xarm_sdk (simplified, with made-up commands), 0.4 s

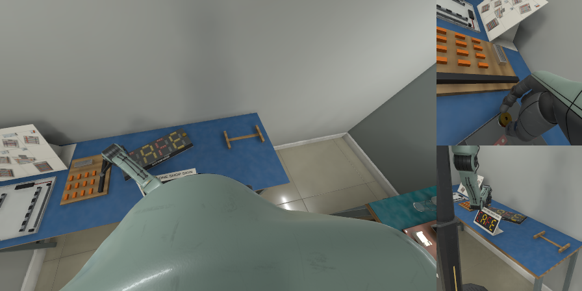R 589 455 55, 0 1 -100, 72 70 1, 1, tips 6 42 148, 34 71 150, 8 54 83, -13 51 75. Base. Camera 95 -18 863, 50 -14 -86, -26 -96 0
arm.set_servo_cartesian([589.3, 455.4, 55.1, 179.5, -0.3, 134.1])
arm.set_gripper_position(10)
arm.move_thumb(5.9, 41.8, 148.2)
arm.move_index(33.6, 70.5, 149.9)
arm.move_middle(8.2, 54.1, 83.4)
arm.move_ring(-13.4, 50.9, 74.7)
base.move(0.0, 0.0, 0.0)

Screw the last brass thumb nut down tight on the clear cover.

arm.set_servo_cartesian([589.4, 455.2, 54.0, 179.6, -0.3, 134.1])
arm.set_gripper_position(0)
arm.move_thumb(22.0, 44.9, 146.3)
arm.move_index(22.6, 67.5, 147.3)
arm.move_middle(8.2, 54.0, 83.1)
arm.move_ring(-13.4, 50.9, 73.9)
